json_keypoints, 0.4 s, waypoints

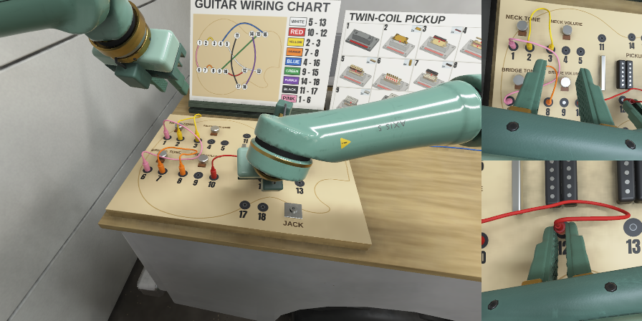R 526 -49 56, 58 1 -82, 2 -100 0, 10. L 590 125 215, 59 -18 -79, -29 -96 0, 33. Base. Head 0 43. Camera 188 0 406, 73 0 -68, 0 -100 0
{"right": {"points": [457.2, -49.8, 153.8, 525.9, -33.5, 55.6, 526.6, -63.6, 55.7]}, "left": {"points": [518.8, 146.1, 310.0, 582.0, 99.4, 215.5, 597.2, 150.2, 215.4]}, "base": [0.0, 0.0, 0.000], "head": [0.001, 0.752]}

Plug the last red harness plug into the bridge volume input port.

{"right": {"points": [457.2, -49.4, 148.0, 526.1, -38.2, 49.9, 526.5, -58.3, 49.9]}, "left": {"points": [518.7, 146.0, 310.0, 581.9, 99.3, 215.5, 597.1, 150.1, 215.4]}}
